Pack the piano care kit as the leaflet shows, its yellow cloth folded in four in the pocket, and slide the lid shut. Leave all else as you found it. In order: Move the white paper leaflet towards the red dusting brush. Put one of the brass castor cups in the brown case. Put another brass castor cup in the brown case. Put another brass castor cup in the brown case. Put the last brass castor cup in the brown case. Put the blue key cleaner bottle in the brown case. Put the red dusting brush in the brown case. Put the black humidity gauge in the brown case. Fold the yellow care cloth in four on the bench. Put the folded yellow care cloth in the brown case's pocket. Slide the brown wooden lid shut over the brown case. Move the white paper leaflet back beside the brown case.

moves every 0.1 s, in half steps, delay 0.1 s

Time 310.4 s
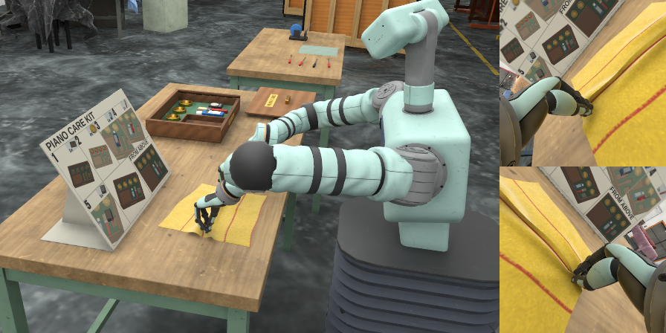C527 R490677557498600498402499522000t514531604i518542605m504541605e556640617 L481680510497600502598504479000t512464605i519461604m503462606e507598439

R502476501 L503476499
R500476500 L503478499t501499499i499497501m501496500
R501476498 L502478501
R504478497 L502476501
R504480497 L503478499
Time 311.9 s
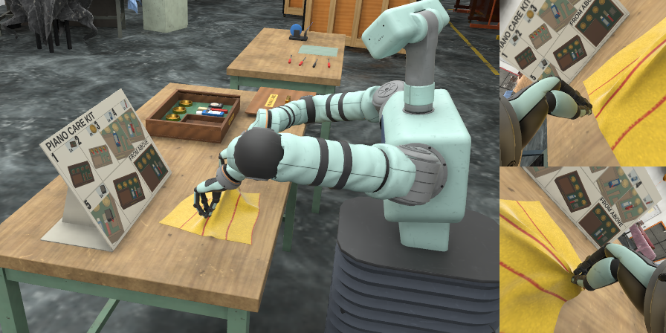C527 R490667557498600498402499522000t514531604i518542605m504541605e553635617 L481669510497600502598504479000t511464605i517459605m503459605e508591437

hold
Lt502496499i500501500m500500499
Lt501495498i500503499
hold
Lm500501500
Lt502494498i499504499m500502500
Lt502493498
Lt502494498
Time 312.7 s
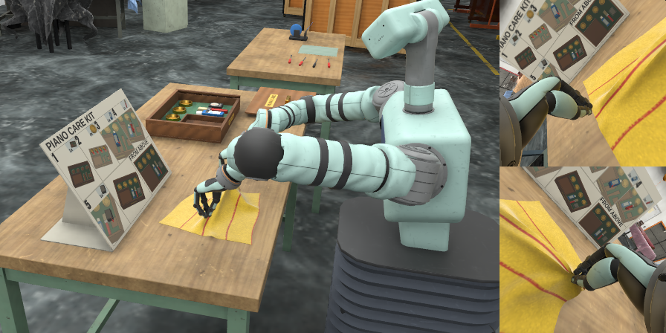C527 R490667557498600498402499522000t514531604i518542605m504541605e553635617 L481670510497600502598504479000t512464605i518458605m503459605e508591437

hold
hold
hold
Lt502493498
hold
hold
Lt501495498
Li500504499
hold
Lt502494498
Li499503499
Lt501495499m501501499
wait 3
Lt501495499i500502499m500501500
hold
Lt501496499m500501500
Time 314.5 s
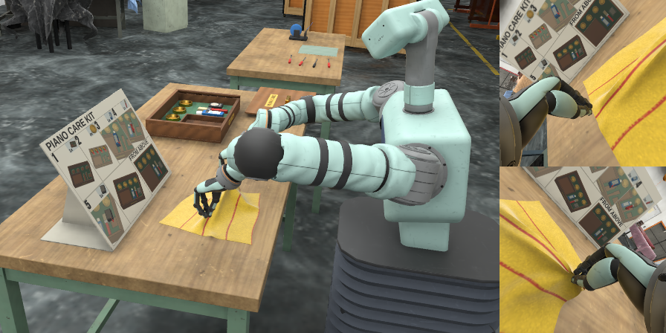C527 R490667557498600498402499522000t514531604i518542605m504541605e553635617 L481670510497600502598504479000t511465605i518459605m504458606e508591437

Lt501497499i500501500m500500499
Lt501498499i500499500
Lt501497499i499500500
Lt502494498i499502499m500501500
Li500503499m500502500
Li500503499
Lt502495498i500502499m500501499
Lt501496499
Lt501495498
Lt502493498i499503499m500502499
Lt502497499i500498501m500498501
L501500503t502509500i501486502m500488501
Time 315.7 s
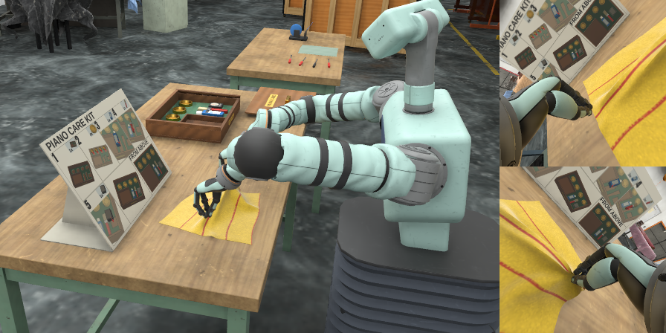C527 R490667557498600498402499522000t514531604i518542605m504541605e553635617 L481670510497600502598504479000t511465605i518458605m503458605e508591437

L499502506501502498500t501520500i501479501m500479501
L498502508499504497500t501522500i501479500m500478500
L497504510499506497500i499484498
L496504512499506497500i499492498
L497506510499504497500
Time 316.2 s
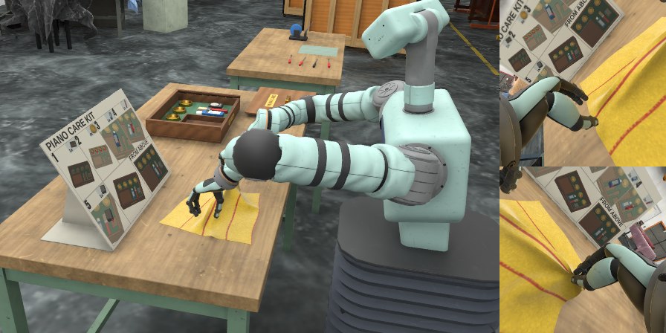C527 R490667557498600498402499522000t514531604i518542605m504541605e553635617 L480671512499600501597502475039t513486605i518435606m503434606e508592439

L500508504500504500500
L499506502500502500500i500499500
L500504500
L503502499
L503500499
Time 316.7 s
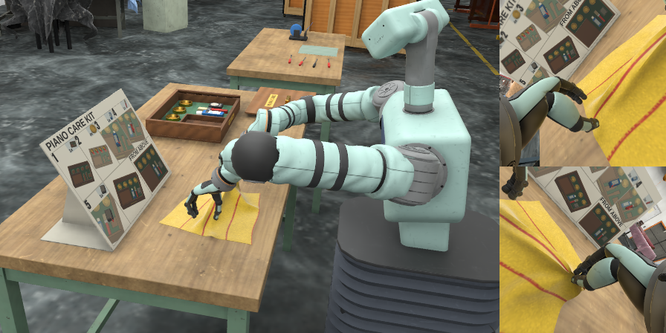C527 R490667557498600498402499522000t514531604i518542605m504541605e553635617 L479673513500600501596500473042t513488605i518433605m503433606e507594440

hold
hold
L503502499
L503508499
L503512499
L503514499500502500500
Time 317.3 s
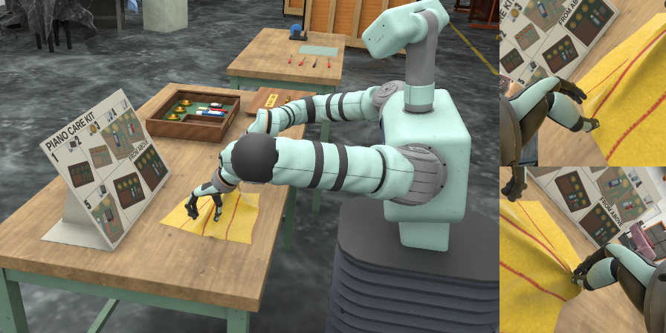C527 R490667557498600498402499522000t514531604i518542605m504541605e553635617 L479675513500600501596500473042t513488605i518433605m503433606e507595440

L502516501
L502516501
L502514501
L502508501
L502502501
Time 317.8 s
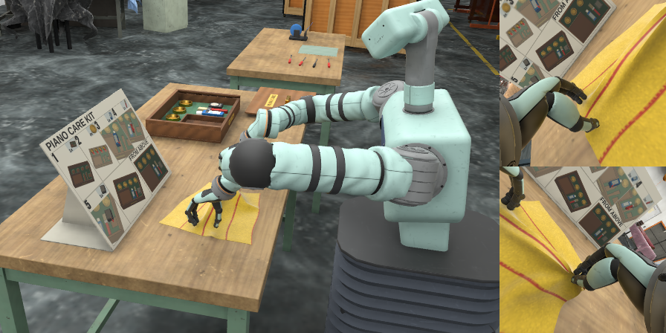C527 R490667557498600498402499522000t514531604i518542605m504541605e553635617 L479680513500600501596500473042t513488605i518433605m503433606e506598441

hold
hold
hold
L503500499
L503502499
L503502499
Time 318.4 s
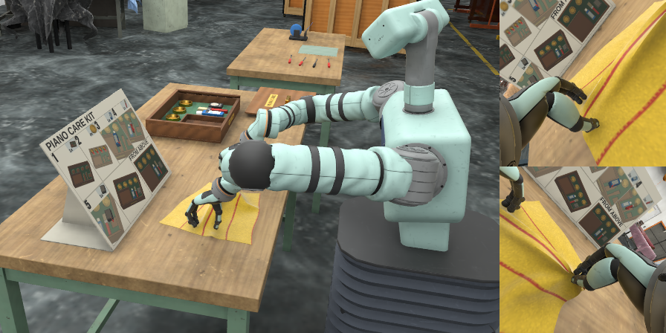C527 R490667557498600498402499522000t514531604i518542605m504541605e553635617 L479681514500600501596500473042t513488605i518433605m503433606e506599442

L503502499
L503504499
L503504499
L503504499
hold
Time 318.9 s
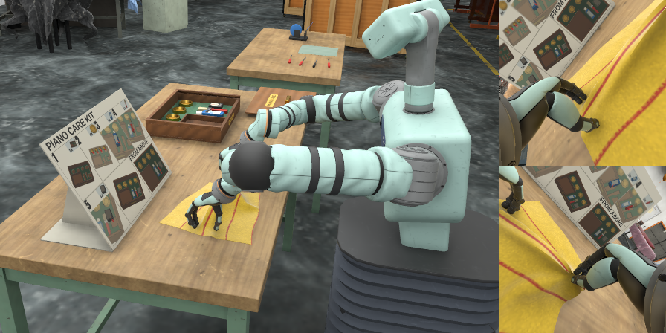C527 R491667557498600498402498522000t514531604i518542605m504541605e553635617 L479682514499600501596501473042t513488605i518433605m503433605e506600442

hold
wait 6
L503504499500500500500
hold
L504504497500500500500
L503502499502500501500
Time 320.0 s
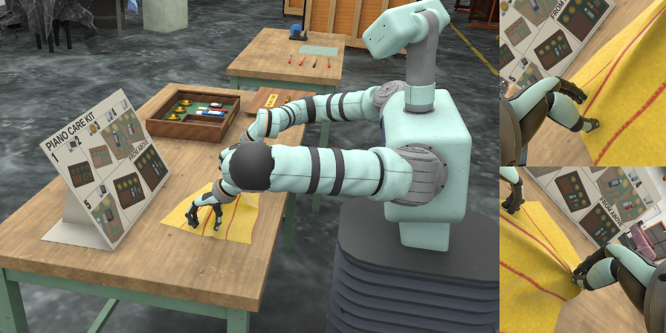C527 R491667557498600498402499522000t514531604i518542605m504541605e553635617 L479682514499600501596502473042t513488605i518434605m503434605e506600442

hold
L503504499
Lm500499501
hold
L501502498
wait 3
Lt500495500i500505500m500505500
L503504499
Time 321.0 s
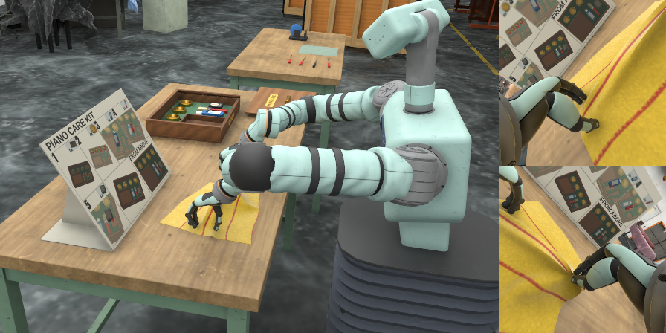C527 R491667557498600498402499522000t514531604i518542605m504541605e553635617 L479682514498600502596502473042t513488605i518434605m503434605e506600442

Lt500495500i500505500m500505500
Lt500495500i500505500m500505500
L501502498i500505500m500505500
Lt500495500i500505500m500505500
L501504498t500495500i500505500m500505500
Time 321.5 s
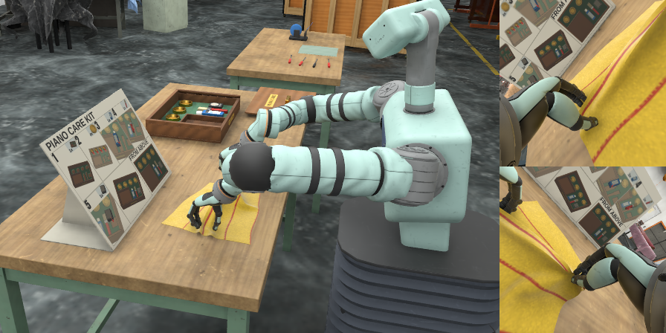C527 R491667557498600498402499522000t514531604i518542605m504541605e553635617 L479682514498600502596502473030t512484605i518442605m503442605e506600442

L502504496499500502500t500494500i500505500m500505500
L502502496t501494500i500505500m500505500
Lt500493500i500505500m500505500
Lt500493500i500505500m500505500
L500504500t500493499i500505500m500505500
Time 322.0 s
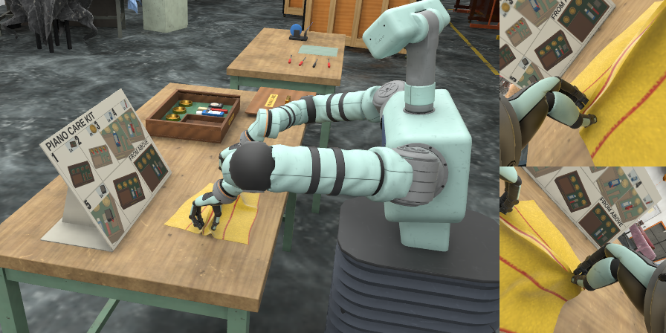C527 R491667557498600498402499522000t514531604i518542605m504541605e553635617 L480682514498600501596502473018t512479605i518449605m503449605e506600442

Lt500492499i500506500m500505500
Lt501493500i500506500m500505500
L501502498t501494500i500506499m500505500
L504502497t500495500i500507499m500505500
Lt500493500m500505500
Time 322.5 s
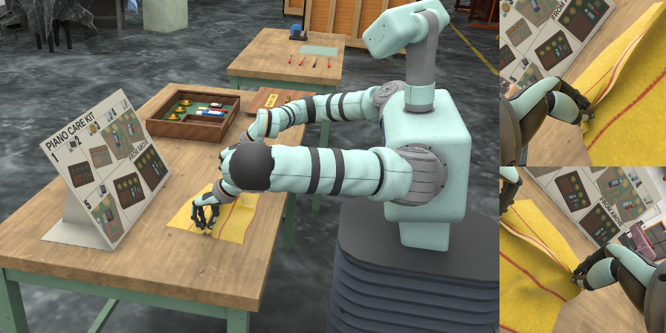C527 R490667557498600498402499522000t514531604i518542605m504541605e553635617 L479682514498600501596502473002t513471605i518457605m503457605e506600442

L501504498m500505500
Lt500494498m500503499
L504504497t501488496i499507497m501505498
Lt501483495i499510496m501506497
hold
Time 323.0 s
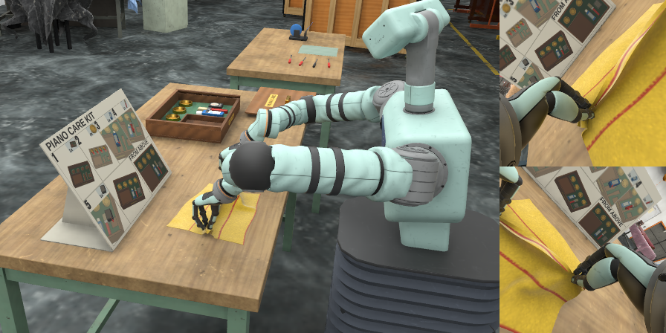C527 R490667557498600498402499522000t514531604i518542605m504541605e553635617 L479681514498600501596503473000t512472606i518460605m504459606e506600442

Lt501483495
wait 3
R500494500 L502500496
R498492499 L502494496
R498488499 L501486498500498500500
R497486501 L501480498
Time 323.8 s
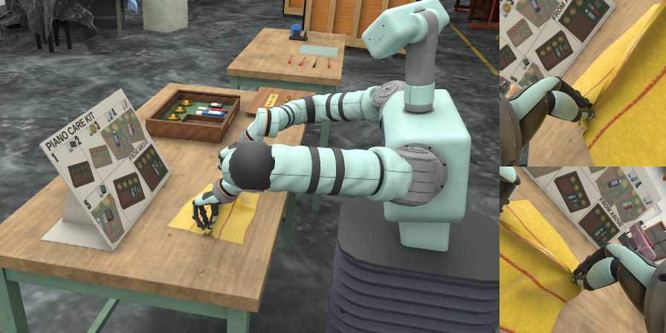C527 R490667557498600498402499522000t514531604i518542605m504541605e553635617 L479681514498600501596502473000t513471606i519460605m504458607e506599442

R497482501501498498500 L504476497500496500500
R497480501 L504474497
R496482503 L501472498500496500500
R496484500 L501472498
R496482500 L501472498500498500500
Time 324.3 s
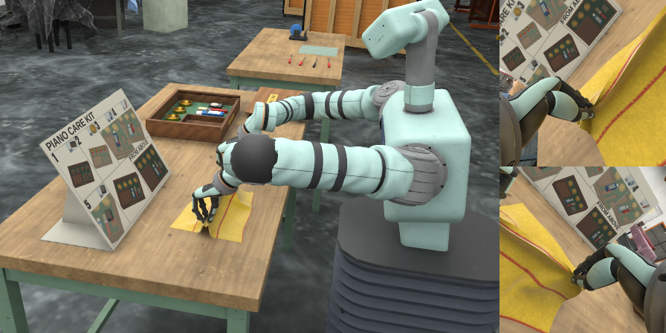C527 R489663557499600499402500521000t514531604i518542605m504541605e552632617 L479675513498600501597502476000t513471606i520460605m504458607e507595441

R498480499 L502474496500496500500
R500480500 L502474496
R500482500 L502474496500498500500
R498482499 L502474496
R498480499 L499474497
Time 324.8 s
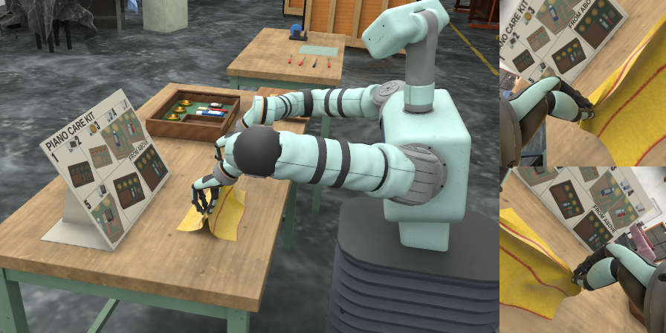C527 R487658557499600499402499521000t514531604i518542605m504541605e551629617 L479668513498600501598502478000t513471606i519460605m504458607e508591440

R498480499 L497474496
R498482499 L497474496500498500500
R498482499 L497474496
R497480501 L497474496
R497480501 L497474496
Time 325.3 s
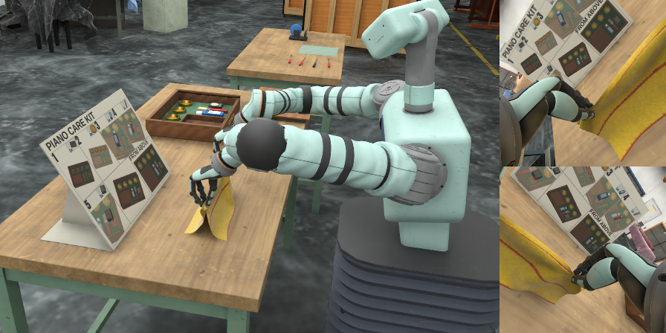C527 R486654557499600499402499521000t514531604i518542605m504541605e549626617 L478662512498600501598502479000t513471606i520460605m504458607e509587438

R497482501 L496474498
R496482500 L496474498
R496482500 L496474498
R496482500 L495474497
R495482502 L494474499
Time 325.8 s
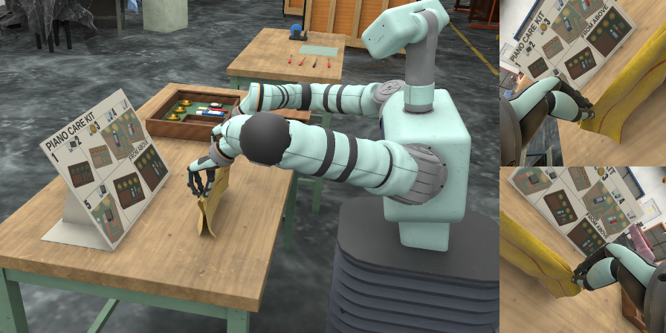C527 R485650558499600499402499521000t514531604i518542605m504541605e548624616 L476655511498600501598502479000t513471606i520460605m504458607e510584437

R495482502 L493476501
R495484502 L493476501
R496484500 L493478501
R498484499 L493480501
R500488500 L496484500
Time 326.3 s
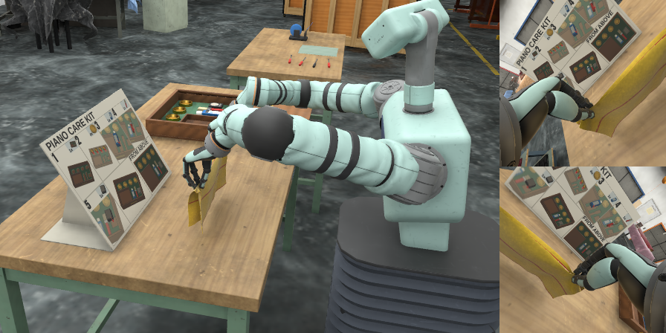C527 R483646558499600499402500521000t514531604i518542605m504541605e547621616 L474649512498600501598502479000t513471606i520460605m504458607e511581437

R500490500 L498488499
L500492500
hold
hold
hold
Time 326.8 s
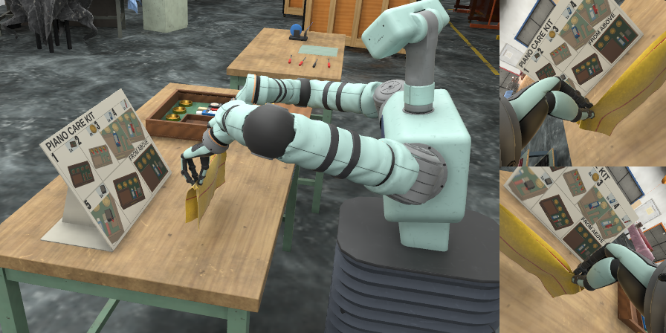C527 R482645558499600499402499521000t514531604i518542605m504541605e547620615 L473648512498600501598502479000t513471606i520460605m504458607e512580437

hold
hold
hold
hold
hold
R497498501 L498498499
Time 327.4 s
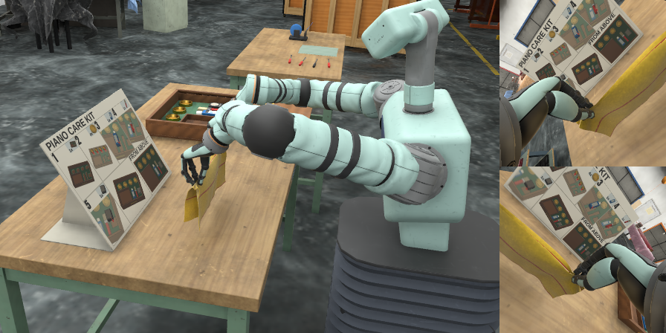C527 R482645558499600499402499521000t514531604i518542605m504541605e547620615 L473648512498600501598502479000t513471606i520460605m504458607e512580437

R492500503 L494498499
R487500503 L488500501
R487502504 L484502501
R484502505 L481502502
R482502504 L480502503
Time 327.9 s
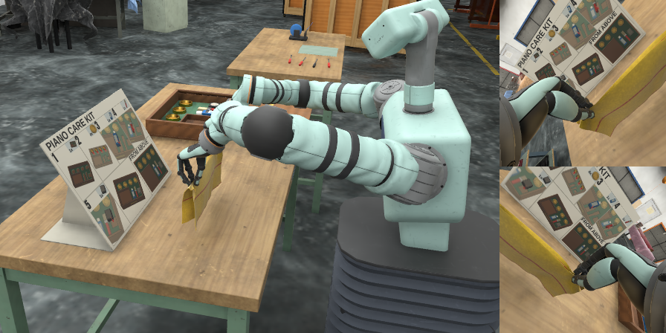C527 R479646559499600499402500521000t513531604i518542605m504541605e546621615 L470648512498600501598502479000t513471606i520460605m504458607e511581437

R480502503 L482502504
R479504505 L482502504
R479504505 L480502503
R482504504 L480502503
R485504504501500503500 L485504504
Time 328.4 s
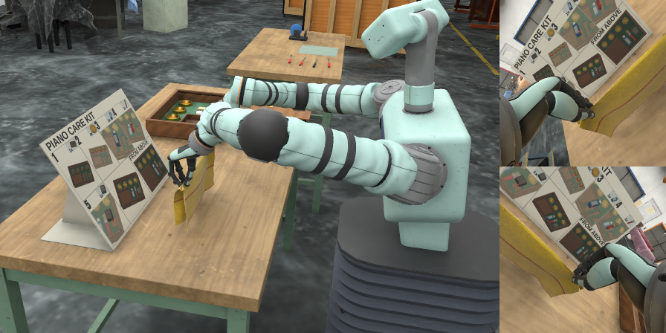C527 R472648561500600499402500521000t513531604i518542605m504541605e545623612 L464650513498600501598502479000t513471606i520460605m504458607e510584440

R487506503 L490508502
R496510500 L498512499
R505514498 L505514498
R510516498 L510518498
R512518499 L514518498501500503500
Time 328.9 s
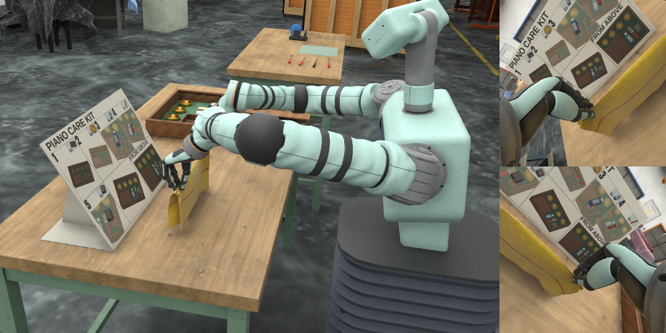C527 R470651561499600499402499521000t513531604i518542605m504541605e545625611 L462653514498600501598502479000t513471606i519460605m504458607e509586441

R515518496499500502500 L517514497
R518514496 L518512496
R520512497 L518514496
R520512497 L520514497
R521512495 L522512496
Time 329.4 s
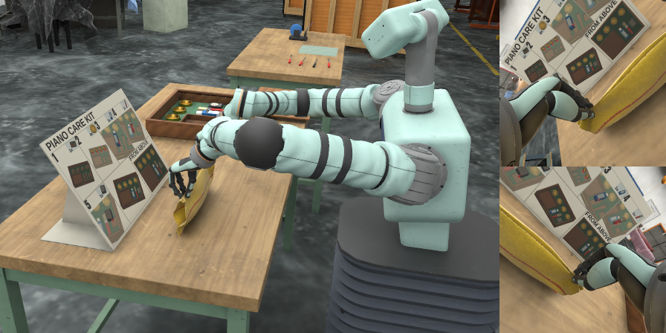C527 R474656560498600499402498521000t513531604i518542605m504541605e547628613 L465658513497600502598504479000t513471606i519460605m504458607e508587440

R523512494 L520512497
R523510494502500501500 L520512497
R521510495 L521510495
R520510497 L521512495
R521510495 L521512495
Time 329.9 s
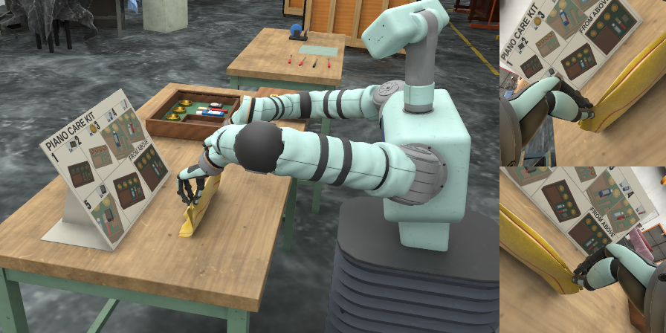C527 R479660559497600499402497521000t513531604i518542605m504541605e549630615 L471662512497600502598504479000t513471606i519460605m504458607e508589439

R522512496 L522512496
R521514497 L522512496
R521512497 L522512496
R520510497 L520510497
R520512497 L518510496501500503500
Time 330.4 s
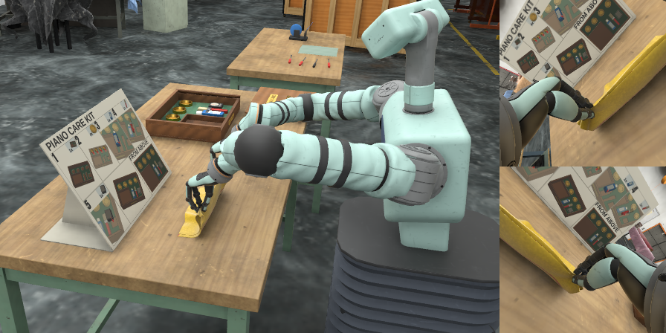C527 R485664558497600499402497521000t513531604i518542605m504541605e551633616 L476667511497600502598504479000t513471606i519460605m504458607e508590438

R520514497 L521512495
R520512497 L521512495
R521512495499500502500 L522510496
R521512495 L522512496
R521510497 L521514495
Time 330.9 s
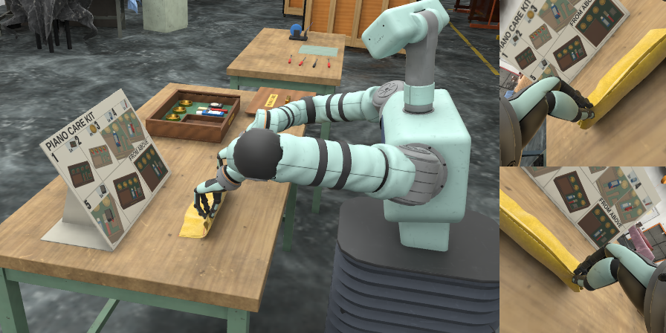C527 R490668557497600499402497521000t513531604i518542605m504541605e554636617 L481670510495600502598505479000t513471606i519460605m504458607e508592438

R520510497 L519512494
R521512495502500501500 L521512495
R521512495 L521512495
R522510496 L521512495
R522510496 L523510494
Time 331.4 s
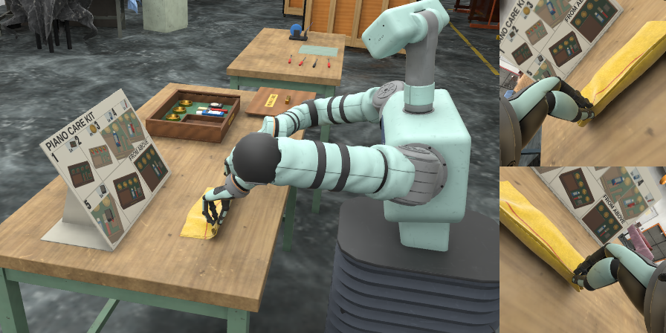C527 R495672556496600500402496521000t513531604i518542605m504541605e556639618 L486675509495600502598505479000t513471606i519460605m504458607e507594438

R524508497 L525508495499500502500
R524506497 L525506495
R522506496499500502500 L524504497
R523504494 L522504496502500501500
R521502495502500501500 L518504496e500494509
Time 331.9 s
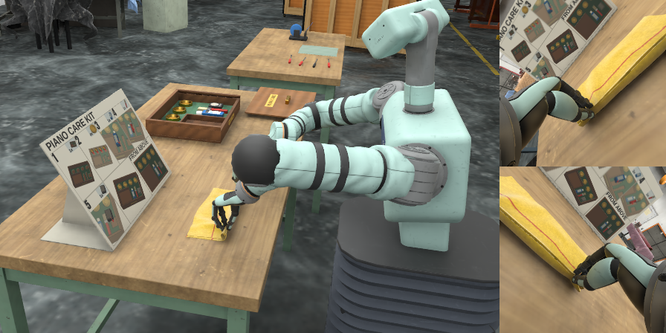C527 R501675555495600499402495521000t513531604i518542605m504541605e559641619 L492678508495600502598506479000t513471606i519460605m504458607e507595439

R515502496 L515502496e500484518
R513500497 L513500497e500482518
hold
R503496499
L503496499
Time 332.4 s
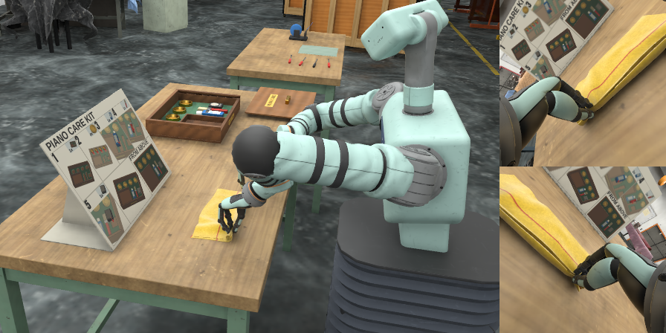C527 R504676555495600500402495521000t513531604i518542605m504541605e559643620 L496679507494600503598506479000t512471606i519460605m504458607e507592442

hold
hold
L503498499499500502500
Rt500503499i500499500m500504500 Lt501491497i499500500m500499499
Rt500491500i500513501m500514500 Lt500505499i500487502m499487500
Rt500483500i500521500m500523500 Lt500515499i499478502m500479499
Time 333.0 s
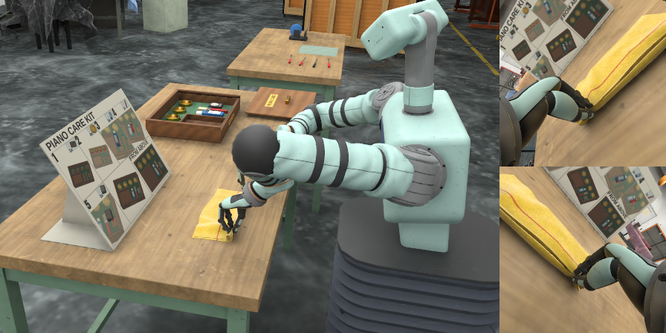C527 R504676555495600500402495521000t513531604i518543605m504542605e559643620 L496679507494600502598507479000t512471606i519460605m504458607e507592442

Rt500482501 Lt500518499i500476500m500482499
Ri500513499m500512500 Lt500512499i498485498m500487499
Rt500495500 Li499492498
hold
hold
